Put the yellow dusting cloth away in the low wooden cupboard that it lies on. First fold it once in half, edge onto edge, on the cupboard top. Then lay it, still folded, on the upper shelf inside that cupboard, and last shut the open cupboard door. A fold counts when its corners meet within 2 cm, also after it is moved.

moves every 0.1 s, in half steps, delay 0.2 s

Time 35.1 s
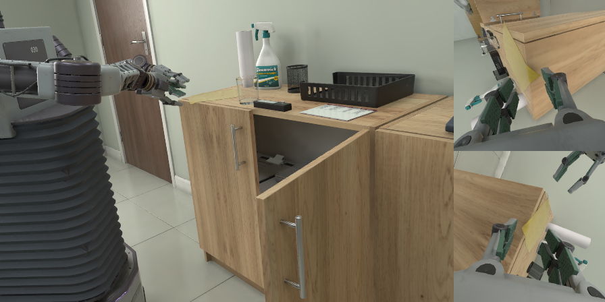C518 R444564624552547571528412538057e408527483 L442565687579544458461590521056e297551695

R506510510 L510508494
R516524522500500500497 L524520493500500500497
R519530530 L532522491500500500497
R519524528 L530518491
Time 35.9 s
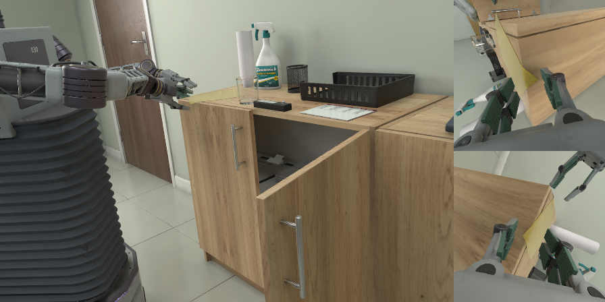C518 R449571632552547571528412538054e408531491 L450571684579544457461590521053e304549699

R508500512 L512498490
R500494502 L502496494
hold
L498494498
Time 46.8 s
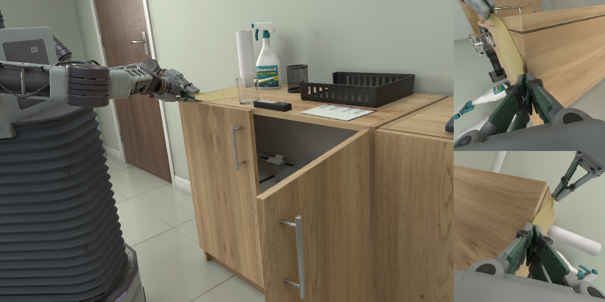C518 R452570636552547571529412538002e408531496 L455570682579545457460589521002e308548701

R502404504498500516500e506420510 L502402498499500524500e543456527
R498398504498500518500e502428512 L496398502497500526500e547458525
R496392504500500518500e500432512 L492392504497500528500e552456523
R494394504500500518500 L490392502499500528500e558456521
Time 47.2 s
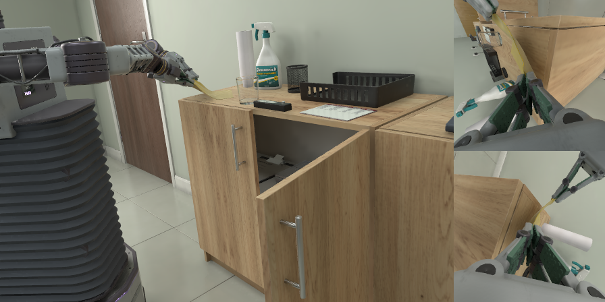C518 R453552637547553571537415539002e410517497 L455552682571556457447582520002e314540706

R494398504500500518500 L490394502499500526500e560452519
R492406504500500516500 L486402504497500526500e556452515
R482430504500500512500 L476426503498500520500e536470509
R470464503 L462462501500500510500e504500500
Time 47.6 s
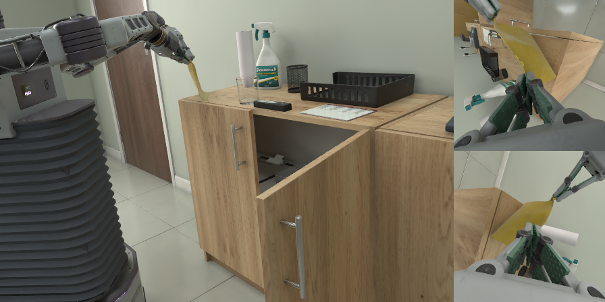C518 R453531638540559570548421539002e409504499 L453531683558568456432570519002e325530710

R476504501500500500500 L468504501500500500500
R500528502500500496500 L494530502500500492500
R524552501500500494500 L518552500500502490500
R540560501502500492500 L534558501500502488500
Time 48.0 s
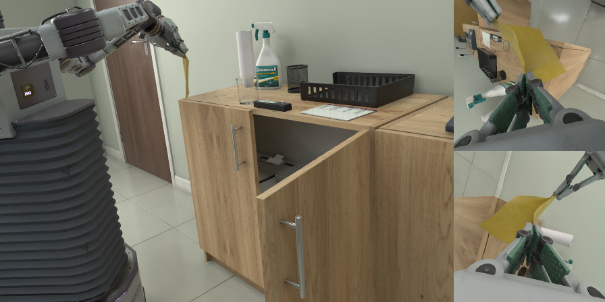C518 R449526639538560570550423539002e408500500 L447525684555571456428567518002e327529711

R544558499502500490500 L542558501502500486500
R546554497500500488500 L544556499502498480500e498508498
R542552497500500484500 L542552497503500474500e496516496
R538550495502500484500 L538552497501500474500e494518496
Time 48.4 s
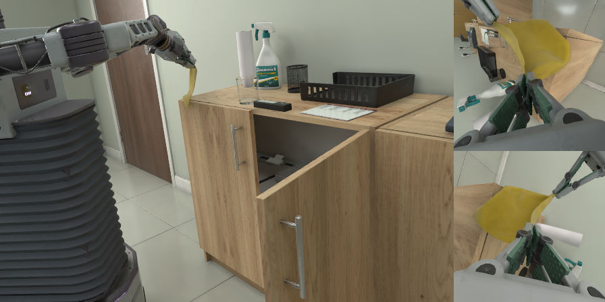C518 R457539640541558571545420539002e409506501 L456538685561566456435573519002e324530710

R522550494502502486500 L522550496501500476500e486520494
R500546494500502488500 L498546496502500480500e472526489
R474540497500500488500 L474540495502500482500
R458536497500500490500 L456536497500498486500
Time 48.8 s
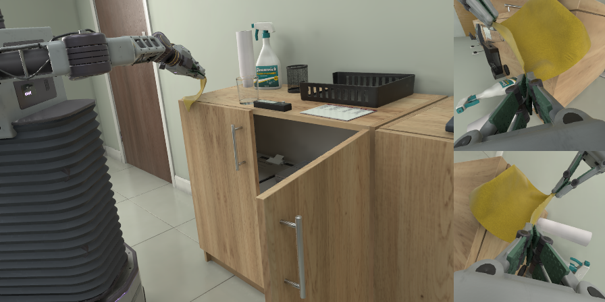C518 R464551639547552571537415538002e410513501 L463550684571555457448583520002e322534709

R462526497 L460526497500500490500
R480510496500500498500 L480508498
hold
hold
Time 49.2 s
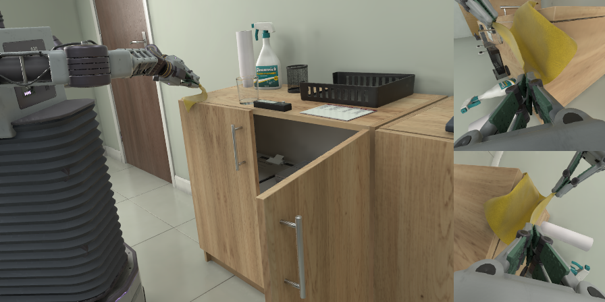C518 R458558639550549571532413538002e409519500 L455558684576549457456587521002e312541705

hold
hold
R504464498500500506500 L506464496500500512500
R514434496500500514500 L516432494500500522500e553460525
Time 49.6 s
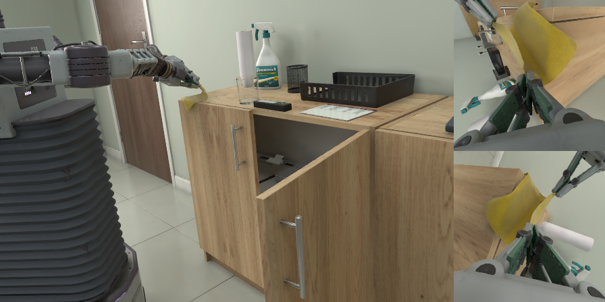C518 R458558639550550571532413538002e409519499 L456558684576549457456587521002e312541705

R516418494500500518500 L520418492499500526500
R512422492500500516500 L516422494497498528500
R506424492500500516500 L510424492497498526500
R504430492500500516500 L504428492499500524500
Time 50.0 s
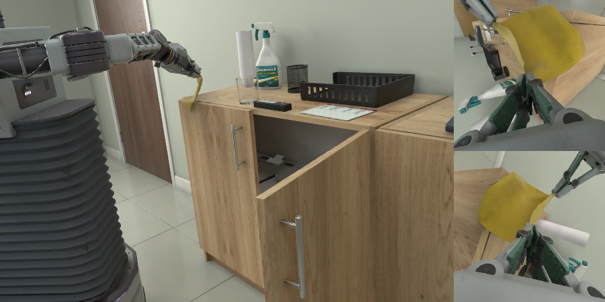C518 R461545638545554571540417538002e410511500 L459545683568559457443580520002e320535709

R500442494498500514500 L502438494500500520500
R498452496500500510500 L502450496500500516500
R496472498 L500472498
R498488498 L498488498500500502500
